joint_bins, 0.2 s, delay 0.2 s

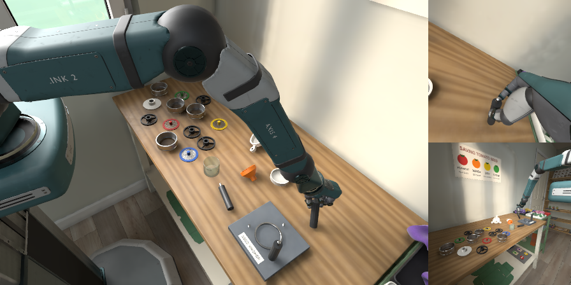R joints 21 74 74 -6 0, 688 -230 73, 0 0 -100, 93 -36 0, 8, tips 15 30 124, 15 62 126, 7 45 62. Torso joints 823. Camera 259 -436 718, 30 62 -72, 90 -43 0

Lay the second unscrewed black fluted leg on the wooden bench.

127 129 126 130 128 0 128 128 128 128 128 128 128 128 128 128
